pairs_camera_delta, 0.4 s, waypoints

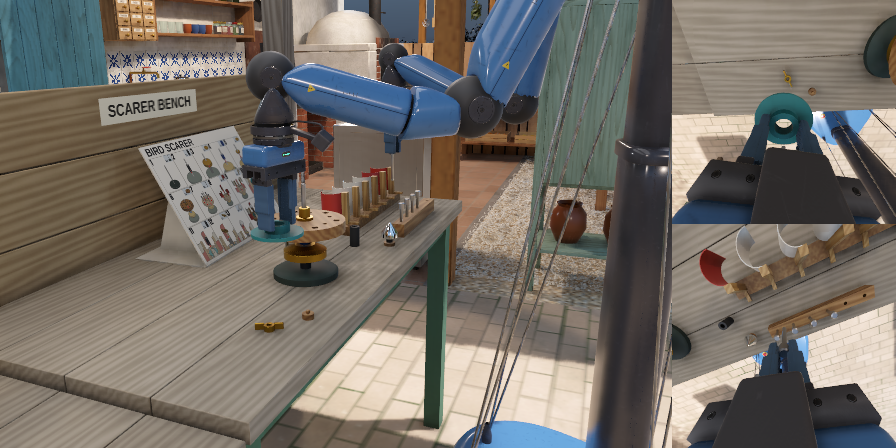R 147 -196 1572, 2 96 28, 59 -24 77, 15. L -95 -7 976, 2 96 27, 60 -23 77, 40. Base. Camera 464, -2 -96 -27

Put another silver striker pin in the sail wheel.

R: position x=-100 y=+33 z=-117 rotation rx=-0.5 ry=+10.6 rz=+3.3 grip=-7 | L: position x=+0 y=+0 z=+0 grip=-11 | base forward=+0 left=+0 turn_left=+0.0
